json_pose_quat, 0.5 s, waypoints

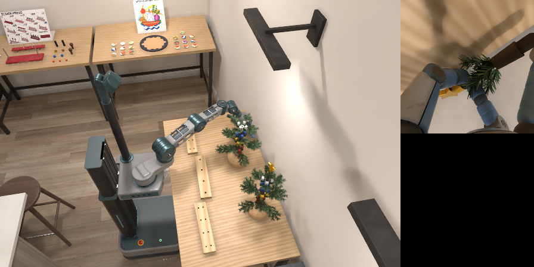R 809 357 54, 52 1 -85, 84 18 51, 3, tips 0 -10 157, 115 0 146, 0 12 157, -111 0 149. Base. Camera 315 -982 1665, 7 63 -77, 99 -12 -1
{"arm": {"position": [0.809, 0.357, 0.054], "rotation": [0.207, 0.614, 0.741, 0.175], "gripper": 0.003, "thumb": [0.000, -0.010, 0.157], "index": [0.115, 0.000, 0.146], "middle": [0.000, 0.012, 0.157], "ring": [-0.111, 0.000, 0.149]}, "base": [0.000, 0.000, 0.000]}

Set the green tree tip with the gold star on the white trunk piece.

{"arm": {"position": [0.788, 0.365, 0.072], "rotation": [0.236, 0.606, 0.742, 0.158], "gripper": 0.000, "thumb": [0.000, -0.003, 0.153], "index": [0.108, 0.000, 0.151], "middle": [0.000, -0.001, 0.150], "ring": [-0.105, 0.000, 0.153]}}
